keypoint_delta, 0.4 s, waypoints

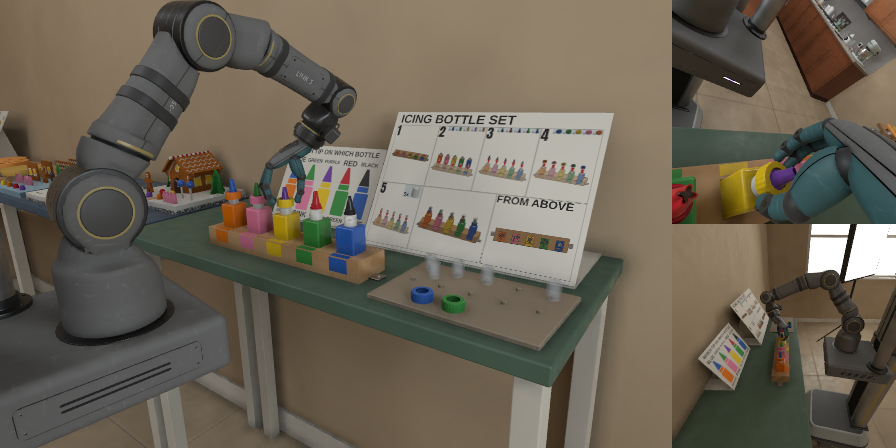R -107 209 925, 0 100 1, -100 0 -4, 35, tips 13 16 104, 20 63 105, 5 63 105. Base. Camera 329, -1 28 96, 100 4 0

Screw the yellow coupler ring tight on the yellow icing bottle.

R500503501485500517514500479t500501500i500492500m500493500 B500500500
